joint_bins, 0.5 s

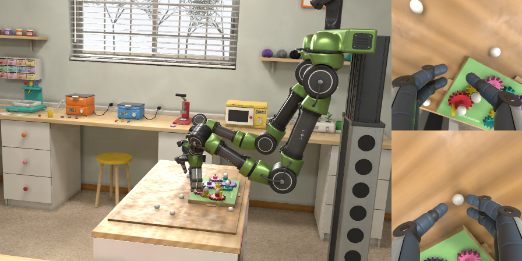R joints 10 20 86 37 -90 116, 615 -246 812, 0 1 -100, -50 -87 -1, 28, tips 0 -23 146, 12 22 146, -12 22 147. L joints -4 9 108 36 -95 128, 527 121 853, 0 -1 -100, 39 -92 1, 28, tips 0 23 145, 12 -22 146, -12 -22 146. Torso joints 573. Base. Camera 255 1837 1434, 16 -97 -20, -98 -17 4

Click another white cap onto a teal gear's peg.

128 128 128 128 128 128 56 128 128 128 128 128 128 128 128 128 159 141 93 125 152 122 58 128 128 128 128 128 128 128 128 128 128 128 128 128
